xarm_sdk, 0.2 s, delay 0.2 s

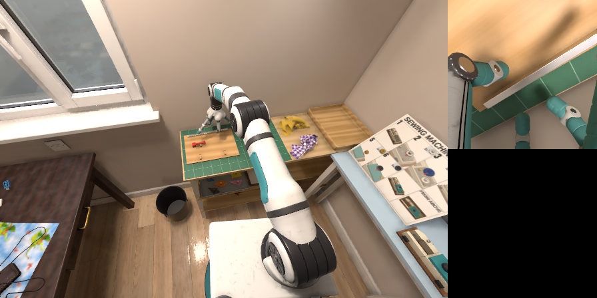R 757 173 64, -1 4 -100, 98 18 0, 57, tips 0 -37 146, 113 -37 129, 22 30 146, -21 30 146, -113 -37 129. Camera 18 183 838, 59 -5 -80, -7 -100 0
arm.set_servo_cartesian([757.4, 173.3, 63.9, -179.7, -2.3, 100.6])
arm.set_gripper_position(309)
arm.move_thumb(0.0, -36.6, 146.5)
arm.move_index(112.7, -37.0, 129.2)
arm.move_middle(21.5, 29.8, 146.1)
arm.move_ring(-21.3, 30.0, 146.0)
arm.move_little(-112.5, -36.7, 129.2)

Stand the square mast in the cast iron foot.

arm.set_servo_cartesian([760.7, 183.0, 58.5, -180.1, -2.8, 100.0])
arm.set_gripper_position(311)
arm.move_thumb(0.0, -36.8, 145.9)
arm.move_index(112.3, -36.8, 129.6)
arm.move_middle(21.6, 29.8, 146.0)
arm.move_ring(-21.4, 30.0, 146.0)
arm.move_little(-112.4, -36.5, 129.3)
